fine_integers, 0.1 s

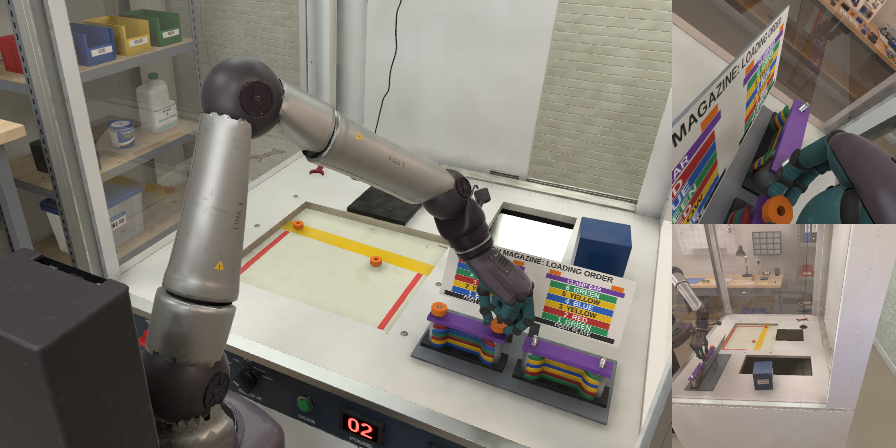R 457 -313 93, 0 1 -100, -7 -100 -1, 19, tips 14 28 124, 23 61 125, 6 62 125, -10 43 56, -22 42 51. Base. Camera -337 -417 693, 78 40 -49, 46 -89 1
45715,-31274,9312,-31307,1151,-51,1886,1439,2790,12427,2330,6124,12524,609,6229,12460,-995,4315,5590,-2186,4159,5125,0,0,0

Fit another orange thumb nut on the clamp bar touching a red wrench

45670,-31190,9153,-29821,9917,8,418,1577,4501,11946,2249,5686,12389,570,5250,12065,-1011,4309,5558,-2117,4077,5190,8,-6,-5
